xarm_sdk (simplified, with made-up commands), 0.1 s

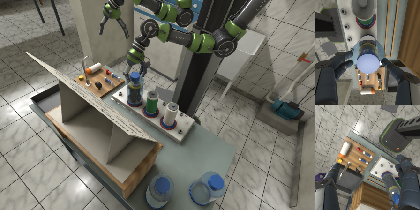R 319 -420 305, 0 0 -100, -61 79 0, 126, tips 0 -75 145, 12 74 146, -12 74 146. L 441 -143 230, -1 0 -100, 99 -14 -1, 65, tips 0 42 146, 12 -41 147, -12 -41 146. Base. Camera 907 275 750, -57 -32 -76, -60 79 12
right.set_servo_cartesian([318.9, -420.0, 304.5, 179.9, -0.1, -142.2])
right.set_gripper_position(850)
right.move_thumb(0.0, -75.2, 145.2)
right.move_index(11.5, 73.8, 146.2)
right.move_middle(-11.5, 73.8, 146.2)
left.set_servo_cartesian([441.4, -142.7, 229.5, -179.5, 0.3, 81.8])
left.set_gripper_position(440)
left.move_thumb(0.0, 41.5, 145.5)
left.move_index(11.5, -41.2, 146.6)
left.move_middle(-11.5, -40.7, 146.4)
base.move(0.0, 0.0, 0.0)

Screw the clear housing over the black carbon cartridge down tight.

right.set_servo_cartesian([319.2, -420.1, 304.3, 179.9, -0.2, -142.2])
right.move_index(11.5, 73.7, 146.3)
right.move_middle(-11.5, 73.7, 146.3)
left.set_servo_cartesian([442.6, -143.3, 229.8, -179.9, 0.4, 103.8])
left.set_gripper_position(427)
left.move_thumb(0.0, 42.1, 145.6)
left.move_index(11.5, -37.9, 146.5)
left.move_middle(-11.5, -38.7, 146.4)
base.move(-0.1, -0.1, 0.0)
